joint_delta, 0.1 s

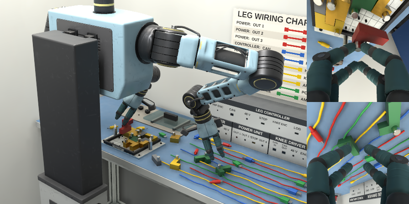R joints 75 56 -124 129 -144 80 -126, 326 -258 70, 22 -30 -93, 80 60 0, 19, tips 19 -18 131, 19 18 131, -19 18 131, -19 -18 131. L joints 70 28 -109 113 -104 98 -66, 273 146 100, -23 42 -87, -91 -41 4, 5, tips 19 11 130, 19 -10 130, -19 -5 129, -19 5 129. Torso joints 853. Base. Camera -854 -944 787, 72 59 -37, 64 -77 1

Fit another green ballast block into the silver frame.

R539599424521403384295501i500500500m500500500r500500500 L489486497486493489503495t499479489i500532479m500528480r500472480 B500500500
